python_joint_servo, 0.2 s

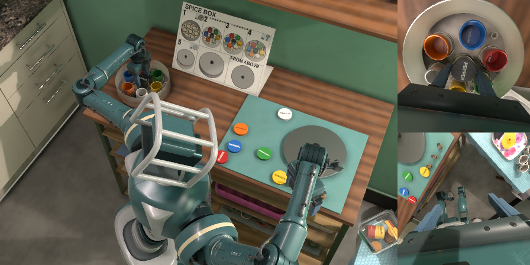R joints -15 139 44 107 141 -92 44, 351 -225 1132, 0 0 -100, 0 -100 0, 110. L joints 93 121 -94 92 -92 89 -84, 163 667 859, 0 0 -100, 82 57 0, 57. Torso joints 308. Base. Camera -147 -690 2348, 22 54 -81, 90 -43 -4
right.servo_j([-0.254, 2.425, 0.761, 1.867, 2.454, -1.603, 0.762])
right.gripper.move(0.110)
left.servo_j([1.631, 2.105, -1.641, 1.608, -1.604, 1.554, -1.462])
left.gripper.move(0.057)
torso.move(0.308)
base.move(0.000, 0.000, 0.000)

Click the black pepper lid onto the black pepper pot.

right.servo_j([-0.253, 2.431, 0.765, 1.855, 2.460, -1.612, 0.759])
left.servo_j([1.637, 2.104, -1.647, 1.606, -1.606, 1.553, -1.464])
left.gripper.move(0.047)
torso.move(0.305)
